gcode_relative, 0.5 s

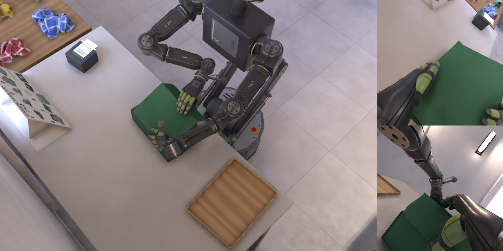R 416 96 924, 64 20 -74, 70 22 67, 96, tips 15 -13 123, 21 106 124, 4 107 126, -12 107 121, -28 104 102. L 537 104 891, -81 -26 -52, -56 61 57, 30, tips 55 -104 75, 27 -145 95, 5 -153 102, -18 -144 97, -40 -123 85. Base. Camera 1124 794 2506, -36 -35 -87, -72 70 1

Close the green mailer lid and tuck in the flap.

T1 G91 G1 X5.2 Y-0.8 Z4.6 A-0.2 B0.6 C0.0 S86.7
T2 G91 G1 X0.3 Y-0.1 Z-0.1 A0.0 B0.0 C0.0 S27.5
T2 M100 (index) 0.1 1.7 1.3
